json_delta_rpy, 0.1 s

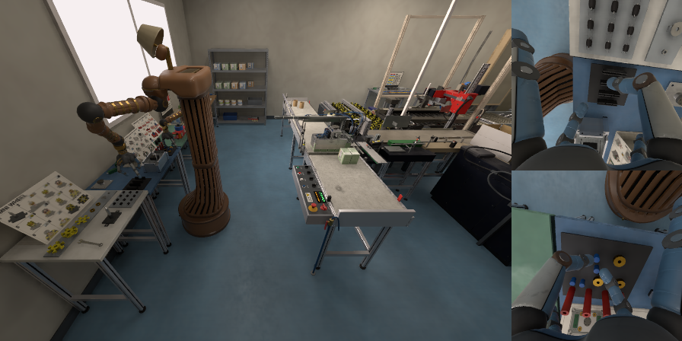R 364 -318 59, 0 0 -100, 59 81 0, 22, tips 0 -21 179, 146 0 158, 0 21 179, -146 0 158. L 387 387 198, 0 0 -100, 61 79 0, 59, tips 0 40 179, 140 0 163, 0 -39 179, -145 0 159. Base. Camera -602 1650 1101, -1 -82 -58, -100 1 0

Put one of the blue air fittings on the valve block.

{"right": {"position": {"x": -0.2, "y": 0.0, "z": -7.1}}}
